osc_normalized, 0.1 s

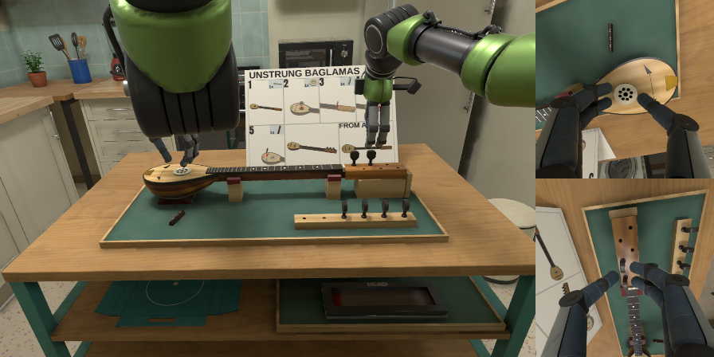R 624 -30 1026, 0 0 -100, -100 2 0, 15, tips 0 -17 145, 12 15 146, -12 16 147. L 599 410 1005, 0 0 -100, 35 94 0, 34, tips 0 26 145, 12 -25 146, -12 -25 147. Base. Camera -102 162 1289, 90 6 -44, 4 -100 -5

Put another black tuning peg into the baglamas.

[-0.028, 0.007, 0.001, -0.001, 0.002, -0.050, 0.76, 0.000, 0.000, 0.000, 0.000, 0.000, 0.000, 0.000, 0.000, 0.000, 0.000, 0.000, 0.000, 0.000, 0.000, 0.000, 0.46, 0.000, 0.000, 0.000, 0.000, 0.000, 0.000, 0.000, 0.000, 0.000, 0.000, 0.000, 0.000]
